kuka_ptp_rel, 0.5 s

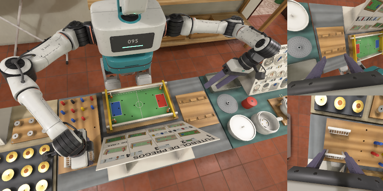R joints 108 38 -111 74 -74 85 -58, 558 -276 30, 0 0 -100, -100 0 0, 76. L joints 99 78 -74 100 115 -105 30, 390 363 139, 0 -34 -94, 0 -94 34, 76. Torso joints 252. Base. Camera 672 -116 747, -43 18 -89, 23 97 8

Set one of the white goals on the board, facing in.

R: PTP_REL {A1 2.84, A2 -0.32, A3 1.39, A4 -1.18, A5 1.23, A6 3.96, A7 -0.53}
R: GRIP(65.9)
